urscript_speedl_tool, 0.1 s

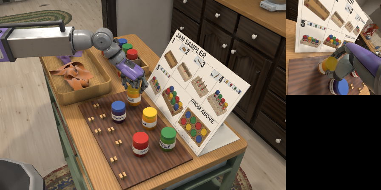R -17 660 858, 0 100 0, 96 0 -27, 45, tips 16 15 122, 24 74 123, 6 75 123, -8 29 69, -17 30 59. Base. Camera 769, 1 63 78, 100 -2 0

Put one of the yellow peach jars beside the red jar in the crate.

speedl(in_tool([0.112, -0.033, -0.112, 0.00, 0.00, 0.00]), a=5)
rq_move(173)
set_thumb([0.000, 0.000, 0.000])
set_index([0.003, 0.006, 0.009])
set_middle([0.000, 0.000, 0.000])
set_ring([0.000, -0.003, -0.012])
set_little([-0.002, 0.010, -0.016])
set_base([0.000, 0.000, 0.00])
